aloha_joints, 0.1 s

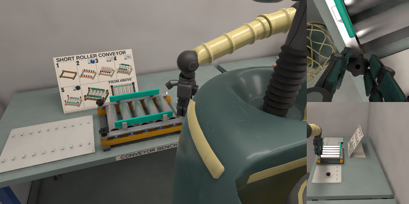R joints 115 39 67 134 -80 -72 -140, 501 -64 115, 0 0 -100, 76 -65 0, 36. Torso joints 602. Base. Camera -157 282 659, 79 -24 -56, -31 -95 -2
[2.006, 0.679, 1.169, 2.340, -1.403, -1.258, -2.442, 0.32, 0.602, 0.000, 0.000, 0.000]

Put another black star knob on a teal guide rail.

[2.005, 0.676, 1.167, 2.343, -1.407, -1.255, -2.436, 0.23, 0.602, 0.000, 0.000, 0.000]
